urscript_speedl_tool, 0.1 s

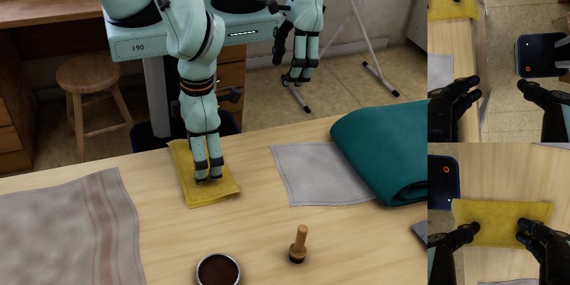R -31 608 623, 0 100 -1, 28 -1 -96, 72, tips 0 -48 176, 15 46 178, -15 46 178. L 166 527 844, -18 98 -5, -27 0 96, 71, tips 0 48 177, 15 -46 178, -15 -46 178. Camera 630, 0 67 74, 100 0 0

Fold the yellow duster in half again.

speedl(in_tool([0.000, 0.023, 0.000, 0.00, 0.00, 0.00]), a=5) # right
rq_move(132) # right
set_thumb([0.000, 0.000, 0.000]) # right
set_index([0.000, 0.000, 0.000]) # right
set_middle([0.000, 0.007, -0.014]) # right
speedl(in_tool([0.000, 0.000, 0.000, 0.00, 0.00, 0.00]), a=5) # left
rq_move(134) # left
set_thumb([0.000, 0.000, 0.000]) # left
set_index([0.000, 0.000, 0.000]) # left
set_middle([0.000, 0.000, 0.000]) # left
